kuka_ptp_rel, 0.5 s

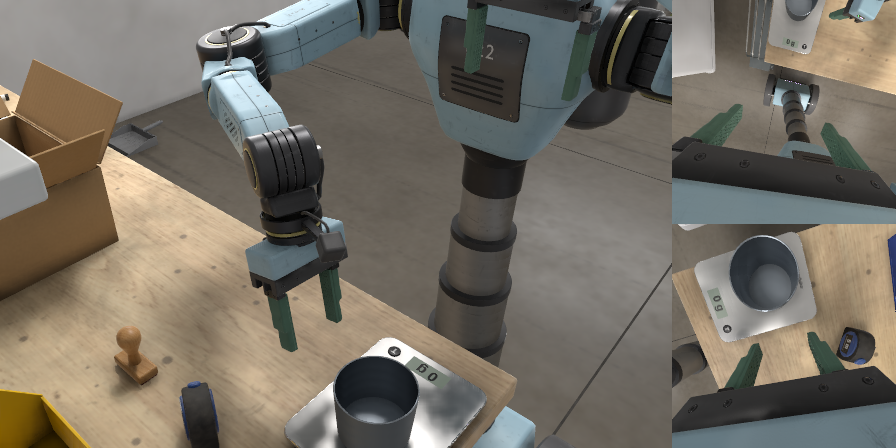R joints 82 11 -85 75 -96 76 -23, 509 37 123, 7 25 -97, 100 -6 5, 64. L joints 107 34 -59 123 127 -114 100, 260 133 392, 0 0 -100, 0 -100 0, 110. Torso joints 369. Camera 895 417 651, -61 -54 -57, -66 75 0

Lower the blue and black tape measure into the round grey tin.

R: PTP_REL {A1 -2.63, A2 -0.24, A3 4.85, A4 -17.98, A5 1.49, A6 -8.65, A7 -1.85}
L: PTP_REL {A1 0.03, A2 -0.05, A3 -0.01, A4 -0.01, A5 0.01, A6 0.01, A7 0.04}
